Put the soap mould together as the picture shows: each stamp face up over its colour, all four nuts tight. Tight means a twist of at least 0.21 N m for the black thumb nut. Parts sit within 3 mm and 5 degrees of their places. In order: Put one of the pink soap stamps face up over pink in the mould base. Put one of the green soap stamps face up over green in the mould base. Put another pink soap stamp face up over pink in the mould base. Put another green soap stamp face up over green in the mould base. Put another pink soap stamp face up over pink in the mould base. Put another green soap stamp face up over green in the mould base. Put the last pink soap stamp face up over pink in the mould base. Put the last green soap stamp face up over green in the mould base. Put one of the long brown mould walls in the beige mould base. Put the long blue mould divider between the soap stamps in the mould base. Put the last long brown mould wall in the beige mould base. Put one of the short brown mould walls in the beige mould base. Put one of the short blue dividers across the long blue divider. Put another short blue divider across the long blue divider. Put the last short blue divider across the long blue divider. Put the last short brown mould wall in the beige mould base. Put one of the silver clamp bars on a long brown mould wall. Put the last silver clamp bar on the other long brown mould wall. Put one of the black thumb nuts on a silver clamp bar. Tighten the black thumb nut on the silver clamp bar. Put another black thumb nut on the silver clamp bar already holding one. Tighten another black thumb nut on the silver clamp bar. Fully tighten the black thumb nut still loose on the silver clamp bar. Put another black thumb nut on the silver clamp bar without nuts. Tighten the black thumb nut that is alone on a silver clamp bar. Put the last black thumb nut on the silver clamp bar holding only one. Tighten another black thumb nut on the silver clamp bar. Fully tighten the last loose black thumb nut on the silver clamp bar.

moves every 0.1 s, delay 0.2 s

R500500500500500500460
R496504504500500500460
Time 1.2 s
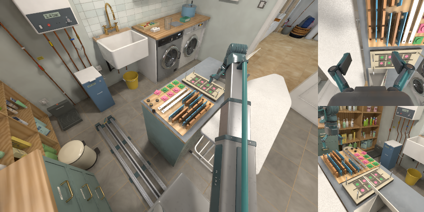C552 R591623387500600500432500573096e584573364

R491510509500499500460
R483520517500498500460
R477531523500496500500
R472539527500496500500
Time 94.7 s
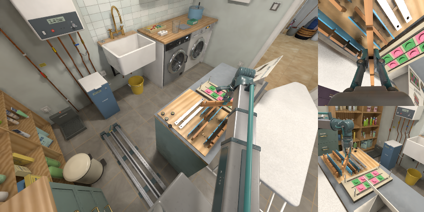C552 R616645378499600503501497600011e607592353

R521500534501523501500
R521501535502523501500
R522502537502522501500
R523503538501522501500
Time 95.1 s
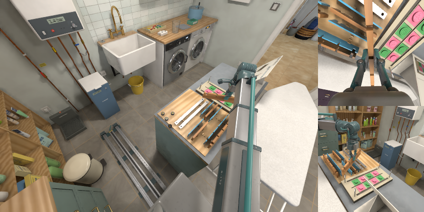C552 R623645389499600504528497596011e614592364

R524504540501523501500
R526506543501523501500
R528509547502522501500
R530513550502520501500
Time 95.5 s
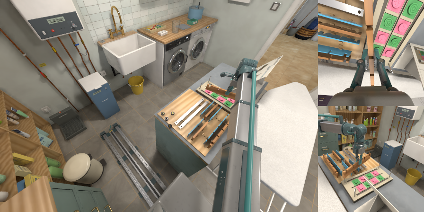C552 R631646402499600505553496585011e622592376

R531518553502516501500
R531523552502511501500
R528528546
R523532537
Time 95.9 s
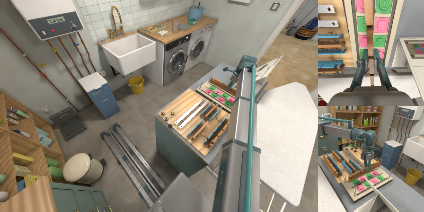C552 R641650419499600507572495569011e631596392

R515532524501501500500
R508527514
R503517505
R501507502
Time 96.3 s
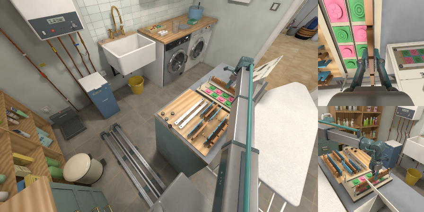C552 R649659432499600508575495565011e640605405

hold
hold
R500502500
R500505500
R500506500
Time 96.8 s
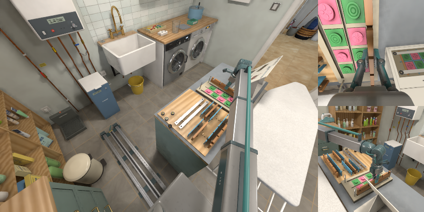C552 R651665434499600509576495565011e640609406

R499504499
R498502499
R497501498
R497501498
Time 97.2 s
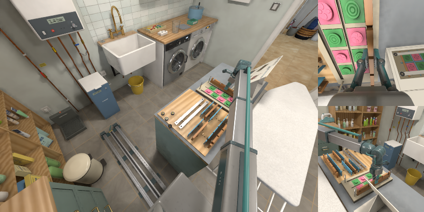C552 R651666434499600509576495565011e640611407

R498501497
R497501497
hold
R498502498499501501500
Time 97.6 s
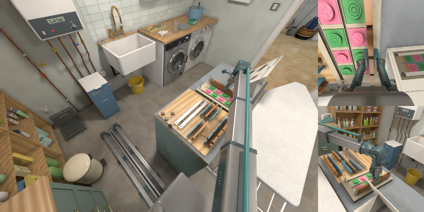C552 R650667434499600509575494566011e639611406

R500503499498501502500
R502504499
R504505500497501502500
R504506499497501501500
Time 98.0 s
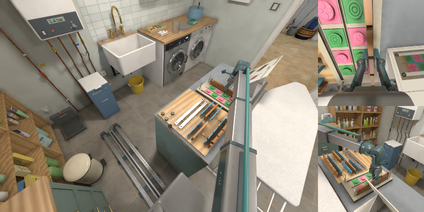C552 R650667434500600509575494566011e639611406

R503505500496500501500
R501504500496500500500
R501504500496500499500
R500503500497500499500
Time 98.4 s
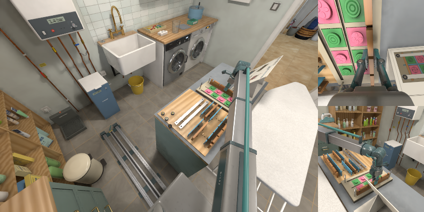C552 R651669434498600506576498565011e641613408

R500503500497500499500
R500502500
R500502500
hold
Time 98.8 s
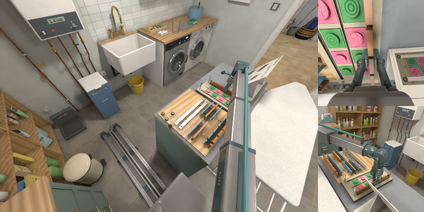C552 R651670434499600502576499565011e641614410

hold
R500502500499500500514
R500502500499500500508
hold
hold
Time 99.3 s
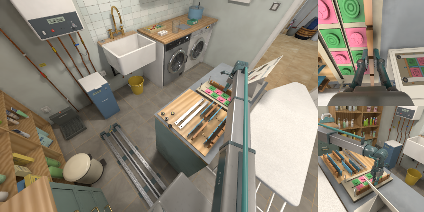C552 R651671434499600501576500565012e641614411

R500493500
R500482500
R499467498500499500500
R497452494500497500500
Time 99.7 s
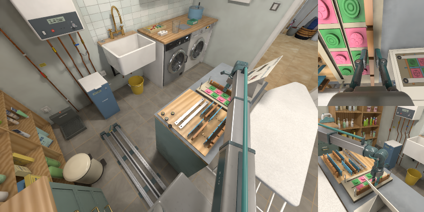C552 R651671434499600500576501565020e640614412

R492446484500492500500
R486446471500485500500
R479456457500479500500
R475466448500474500500
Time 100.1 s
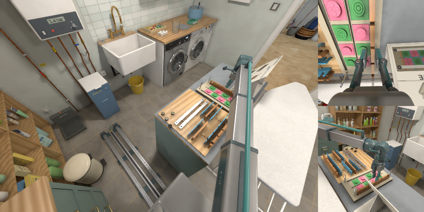C552 R650657432499600500573500568020e640602410

R472477442500471500500
R470486439500469500500
R469493438500468500500
R469498437500468500500
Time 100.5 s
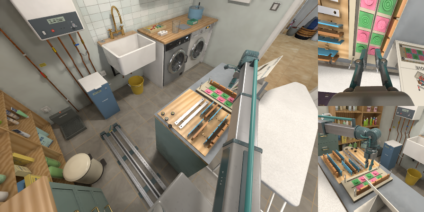C552 R642644416499600500552500586020e632590394

R469503438500468500500
R469506438499469500500
R469509438499469500500
R470512438499469500500
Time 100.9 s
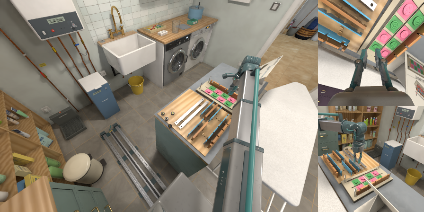C552 R631642395499600501516499599020e621589372

R470515438500469500500
R470518439500469500500
R470521441500470500500
R471525442500471500500
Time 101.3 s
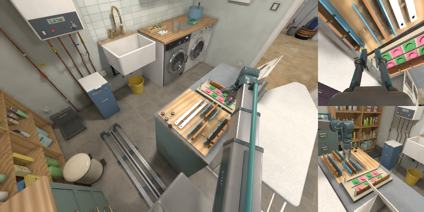C552 R622645376500600500483500599020e610593351

R474528447500473500500
R477530454500477500500
R483529466499482500500
R489527478499489500500
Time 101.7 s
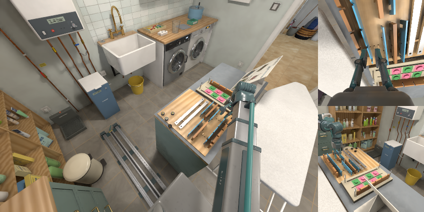C552 R610654353500600500446500584020e600600330

R494520488499494500500
hold
R499504498500499500500
hold
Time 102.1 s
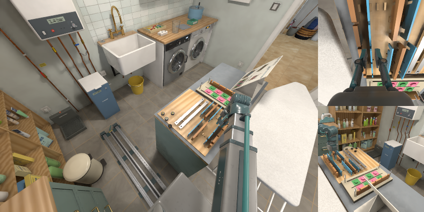C552 R605663344500600500433500574020e595608321

hold
hold
R500509501
R501517501
R501522501
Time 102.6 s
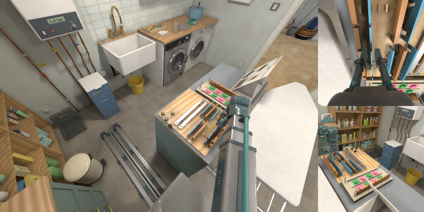C552 R605664343500600500432500573020e595609320

R500521500
R500516500
R499513500
hold
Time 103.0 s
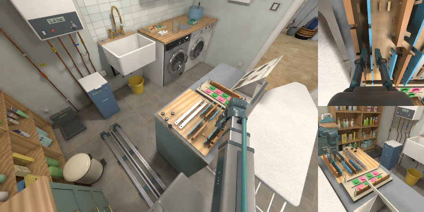C552 R605670343500600500432500573020e595614321

R500503500
hold
hold
R500500500500500500480
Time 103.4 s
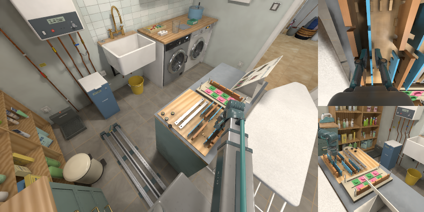C552 R605674343500600500432500573020e595617321

hold
hold
hold
hold
hold
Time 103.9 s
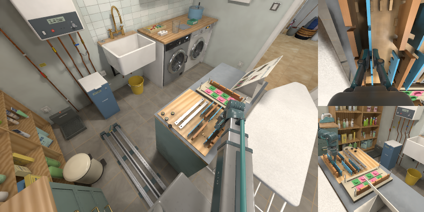C552 R605674343500600500432500573005e595617321

hold
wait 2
R500498500
R500495500
R500490500
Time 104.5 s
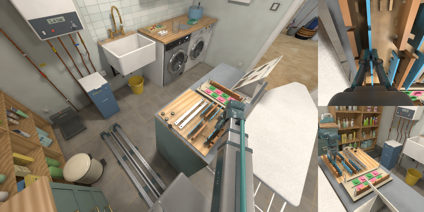C552 R605674343500600500432500573004e595617321

R500485500
R500478500
R500471500
R500465500
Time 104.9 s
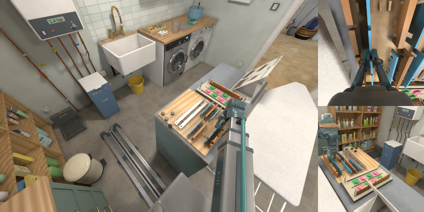C552 R605672343500600500432500573004e595615321

R500468500
R500480500
hold
hold
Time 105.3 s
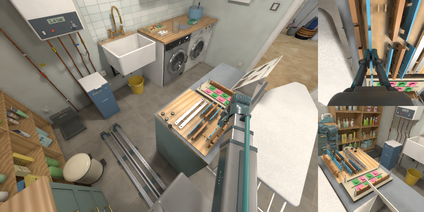C552 R605660343500600500432500573004e595606321

hold
R502489505500503500500
R505478511501506500500
R510471523501513501500
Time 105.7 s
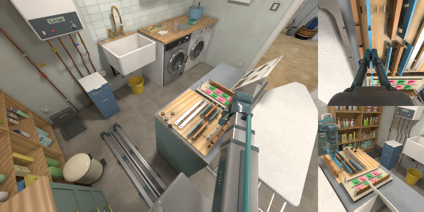C552 R605658343500600500432500573004e595604321

R513473532501518501500
R516479539501522501500
R516484541501523500500
R517489541501524500500
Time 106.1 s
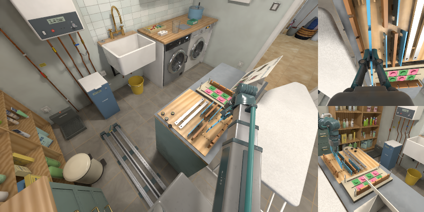C552 R609649351499600501445499583004e598598327

R517491541501524500500
R517494541501524501500
R516496541502523501500
R516497541502523501500
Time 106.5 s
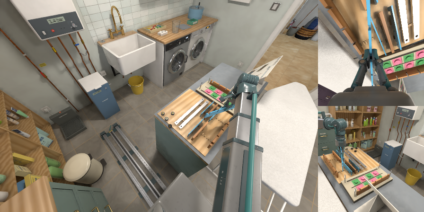C552 R615646366499600502470498596004e604593340

R516499541502523500500
R517500541501524501500
R517502541501524501500
R517503541501523501500
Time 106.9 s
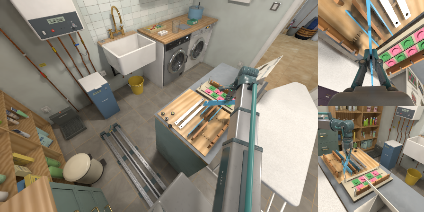C552 R620645380499600504498496600004e610592353

R516504541501523501500
R516506541502523501500
R516507541502524501500
R517510541502523501500
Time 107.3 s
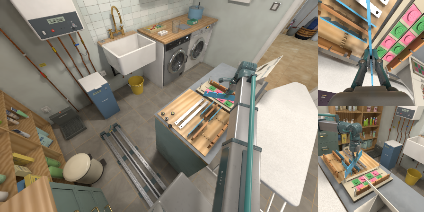C552 R626646394499600505526495596004e616592367

R517512540501523502500
R516516541501523502500
R516520540501523502500
R515525538501522502500
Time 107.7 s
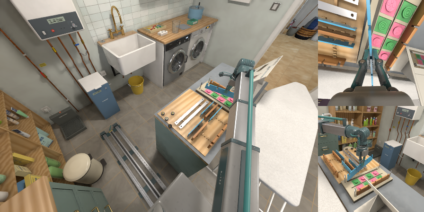C552 R632649408499600507552495585004e622595380

R514530534501520501500
R510532525501514501500
R506529515501509500500
R502519506
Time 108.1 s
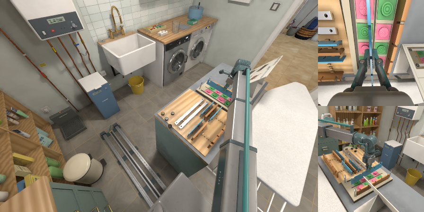C552 R637659421499600508572496569004e627602392

hold
hold
hold
R500502499
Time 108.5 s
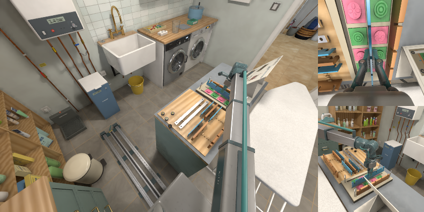C552 R638665423499600509576495565004e628609396

R500504499
R500505499
R500504499
R499503498
R498502498
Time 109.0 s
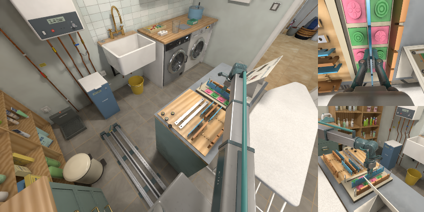C552 R638666423499600509576495565004e628610395

R497501498501500501500
R497501498
R497501497
hold
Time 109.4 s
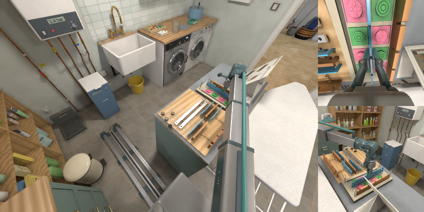C552 R638667423500600508576495565004e628611395

R498502498
R500503499498501501500
R502504500
R504505500497501502500
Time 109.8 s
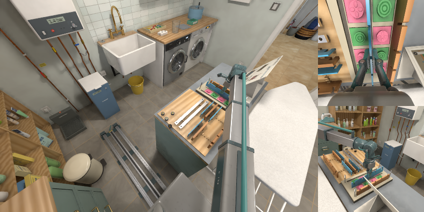C552 R637667422500600510575494566004e627611394

R504506500497500502500
R503505500496500501500
R502505500496500500500
R501505500497500499500
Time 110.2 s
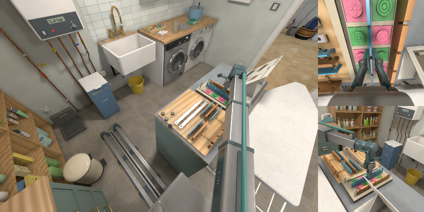C552 R638668422498600507576497565004e629612396

R501504500497500499500
R500504500
R500503500498500500500
R500503500
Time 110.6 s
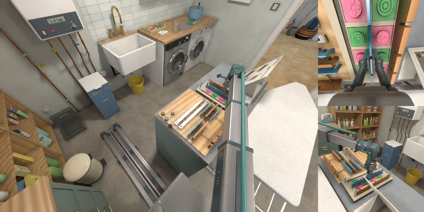C552 R638670423499600503576499565004e629613398

hold
hold
hold
R501501500500500500514
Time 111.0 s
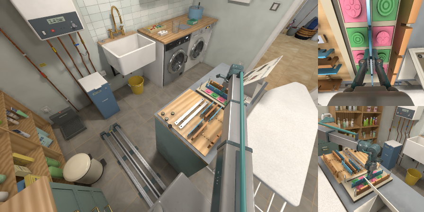C552 R638671423500600501576500565004e628614400

hold
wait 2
R500500500
hold
R500494500
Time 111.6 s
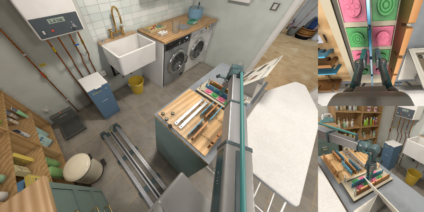C552 R638671423500600500576500565020e628614400

R500483500
R500467498500499500500
R498453494500497500500
R495447484500491500500
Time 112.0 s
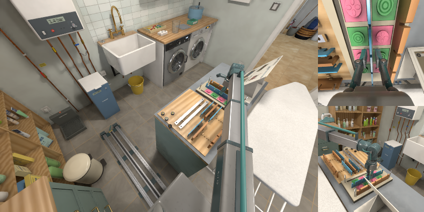C552 R638669423500600501576500565020e628613400

R491447470500484500500
R487457455500477500500
R483469444500471500500
R481481438500467500500
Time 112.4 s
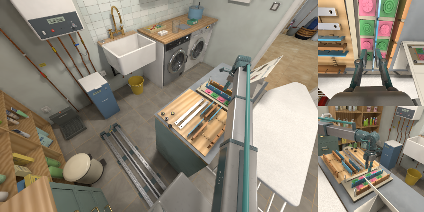C552 R637652419500600501569500572020e627598395

R479492435499465500500
R479499434499465500500
R479505434499465500500
R480509435500465500500
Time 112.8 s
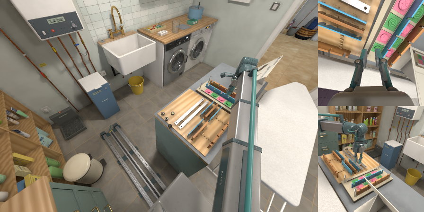C552 R630644398500600501539499592020e621591375

R480512435500465500500
R480515435500465500500
R480518436499466500500
R481521437499466500500
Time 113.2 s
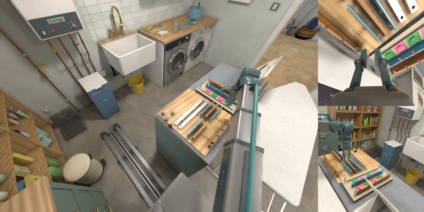C552 R622647373500600501493499600020e613593353

R481524439499467500500
R483525443500469500500
R484526450500473500500
R488525461500479500500
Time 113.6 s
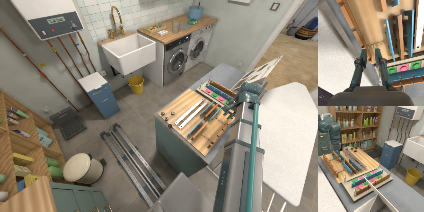C552 R616654351500600500454500589020e606600331

R491523472499485500500
R495517484500491500500
R498510492
R500504498500499500500
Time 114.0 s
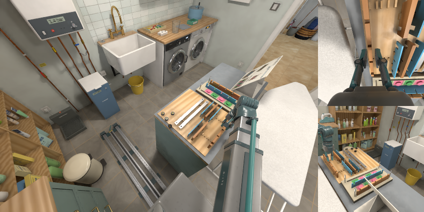C552 R612662339500600500435500576020e600607317

hold
R500500500
hold
R500504500
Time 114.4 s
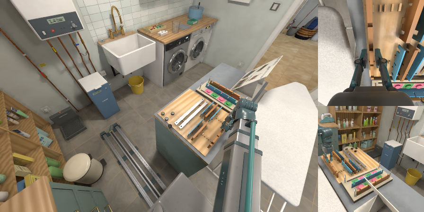C552 R611664337500600500432500573020e600609315

R500512501
R500519501
R500521501
R500518500
R500515500
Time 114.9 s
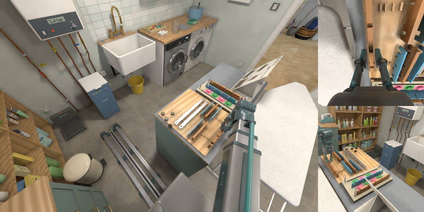C552 R611668337500600500432500573020e600612315

R500510500
R500505500
hold
hold
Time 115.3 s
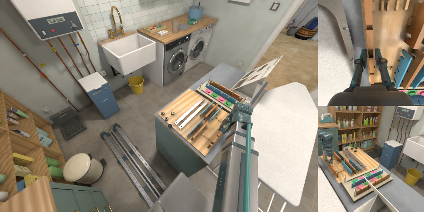C552 R611673337500600500432500573020e600616315

R500500500500500500480
hold
hold
hold
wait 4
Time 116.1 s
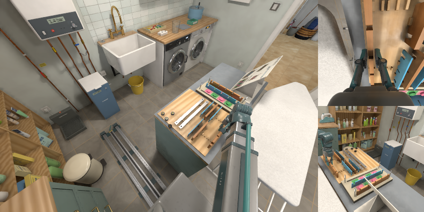C552 R611674337500600500432500573015e600617315

hold
hold
hold
R500499500
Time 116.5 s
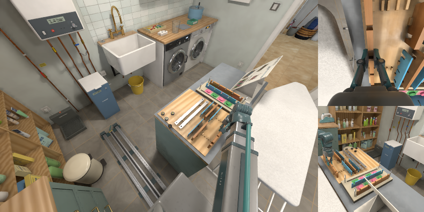C552 R611674337500600500432500573011e600617315

R500497500
R500493500
R500488500
R500481500
R500474500
R500467500
